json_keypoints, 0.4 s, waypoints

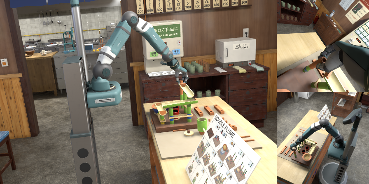R 580 252 226, -2 4 -100, 93 36 0, 16, tips 15 29 124, 24 60 126, 6 61 125. Base. Camera 108 -1681 736, 8 96 -27, 99 -11 -8
{"arm": {"points": [581.9, 247.8, 346.1, 562.9, 245.9, 226.3, 596.6, 258.8, 226.2], "thumb": [14.6, 29.4, 124.4], "index": [24.1, 60.0, 126.0], "middle": [6.4, 61.0, 125.0]}, "base": [0.0, 0.0, 0.000]}

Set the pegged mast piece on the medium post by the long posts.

{"arm": {"points": [581.9, 248.2, 346.9, 557.1, 243.8, 227.1, 602.6, 261.2, 226.9], "thumb": [14.9, 21.6, 124.3], "index": [24.3, 69.1, 125.8], "middle": [6.4, 69.5, 124.8]}}
